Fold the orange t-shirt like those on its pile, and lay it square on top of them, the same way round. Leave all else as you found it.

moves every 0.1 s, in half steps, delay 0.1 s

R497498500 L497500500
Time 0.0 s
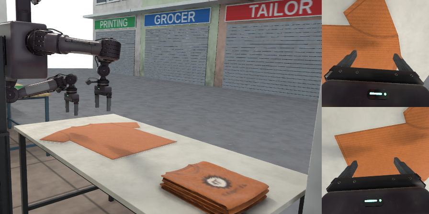C510 R422575652501600500431500573110e443493584 L363595698500600500431500573110e287562656

hold
R497498503503498500500 L497498500
R499498510503496500500
R498496517504494501500e499512507
R499494526509492502500e498520499
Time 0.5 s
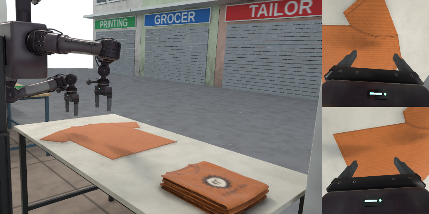C510 R422575653500600502430499571110e443493584 L363594698500600501431499573110e287562656

R501494530511492502500e498518496
R505494534513490501500e498518496
R508492539516488500500e497522497
R512488545518486500500e495526496
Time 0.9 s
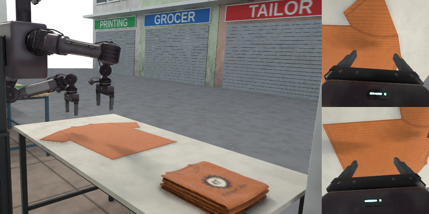C510 R424574660499599511425492565110e442497583 L363594698500600501431499573110e287561656

R517486547520486499500e495530490
R523486547521486497500e494530492
R530484545521486497500e492534491
R540482543522486496500e489538488
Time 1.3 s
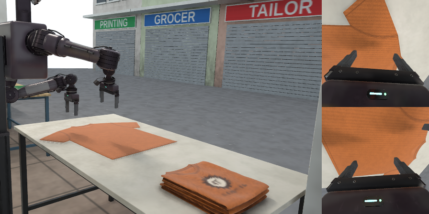C510 R429571670498597525418484555110e441503582 L363595698500600500431499573110e287562656

R549482538523488491500e488538484
R559484530522490487500e486538483
R567484521520492486500e485538481
R579486510519494485500e483538477
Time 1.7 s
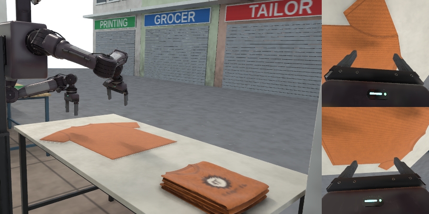C510 R441568678501591541412482544110e438511578 L363594698500600500431499573110e287561656

R590490497517496483500e480538474
R598496482514498481500e478538473
R604500466510500477500e477536472
R610504447505502476500e474534469
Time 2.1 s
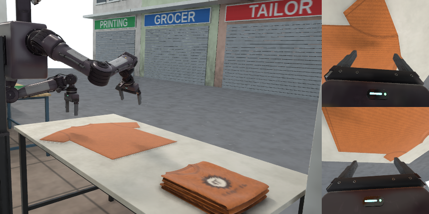C510 R462566676512585551409489540110e434519572 L363595698500600500431499573110e287562656

R614510427501504474500e471532467
R614516408495506475500e471528464
R610522389491506477500e471524464
R606524369487508475500e469522462
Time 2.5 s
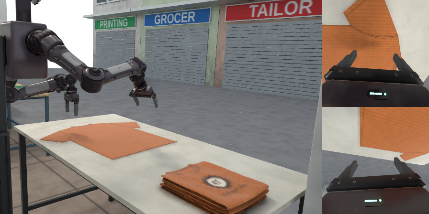C510 R488569657529582549410506542110e428526564 L363594698500600500431499573110e287561656

R600524354483510474500e468520461
R613500349478512468500e472516471
R638452357474520459500e485512493
R645414364471530454500e496510510
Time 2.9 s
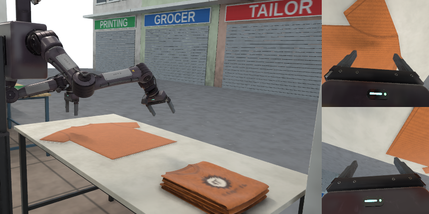C510 R513571625550580534417532547110e421530556 L363594698500600501431499573110e287562656

R625402362470536461500e501510517
R593412350470540474500e504510520
R560430343471542488500e504510520
R529450345473540500500e504508520
